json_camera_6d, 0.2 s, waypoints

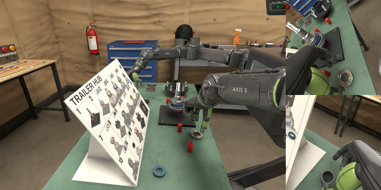R -69 -22 857, 4 100 1, -99 4 -10, 39, tips 15 9 125, 15 83 125, 6 44 74, -10 40 66, -22 39 60. L 208 107 603, 2 90 43, 12 42 -90, 53, tips 15 -13 125, 24 -81 125, 6 -81 126, -10 -40 66, -21 -39 60. Base. Camera 423, -2 -90 -43
{"right": {"position": [-0.069, -0.022, 0.857], "rotation": [0.098, 0.004, -0.995, -0.994, 0.044, -0.098], "gripper": 0.039, "thumb": [0.015, 0.009, 0.125], "index": [0.015, 0.083, 0.125], "middle": [0.006, 0.044, 0.074], "ring": [-0.010, 0.040, 0.066], "little": [-0.022, 0.039, 0.060]}, "left": {"position": [0.208, 0.107, 0.603], "rotation": [0.993, -0.068, 0.098, 0.118, 0.422, -0.899], "gripper": 0.053, "thumb": [0.015, -0.013, 0.125], "index": [0.024, -0.081, 0.125], "middle": [0.006, -0.081, 0.126], "ring": [-0.010, -0.040, 0.066], "little": [-0.021, -0.039, 0.060]}, "base": [0.000, 0.000, 0.000]}

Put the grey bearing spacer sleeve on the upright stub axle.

{"right": {"position": [-0.069, -0.018, 0.859], "rotation": [0.098, 0.005, -0.995, -0.994, 0.044, -0.097], "gripper": 0.033, "thumb": [0.015, 0.013, 0.125], "index": [0.016, 0.078, 0.125], "middle": [0.006, 0.044, 0.073], "ring": [-0.010, 0.040, 0.066], "little": [-0.021, 0.039, 0.060]}, "left": {"position": [0.208, 0.107, 0.603], "rotation": [0.993, -0.069, 0.098, 0.118, 0.422, -0.899], "gripper": 0.054, "thumb": [0.015, -0.012, 0.125], "index": [0.024, -0.081, 0.125], "middle": [0.006, -0.081, 0.125], "ring": [-0.010, -0.040, 0.066], "little": [-0.021, -0.039, 0.059]}, "base": [0.000, 0.000, 0.000]}
